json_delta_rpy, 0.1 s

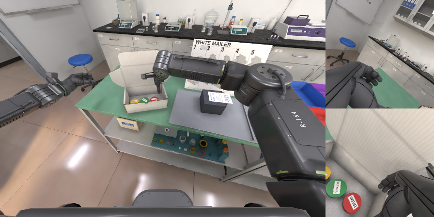R 606 28 914, 1 0 -100, 98 18 1, 63, tips 13 2 105, 18 78 106, 3 78 105, -10 78 102, -23 78 91. L 611 363 967, 59 -75 -29, -79 -62 2, 53, tips 13 -6 104, 18 -72 105, 3 -72 105, -10 -72 102, -23 -74 92. Base. Head 0 48. Camera 133 2 1275, 67 0 -75, 0 -100 0

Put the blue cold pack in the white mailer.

{"right": {"position": {"x": -11.5, "y": -17.7, "z": 3.0}, "grip": 0.83, "thumb": {"thumb_x": -0.1, "thumb_y": -1.4, "thumb_z": 0.1}, "ring": {"ring_x": 0.0, "ring_y": 1.1, "ring_z": 0.0}, "little": {"little_x": 0.3, "little_y": 1.2, "little_z": 0.3}}, "left": {"grip": 0.65}}
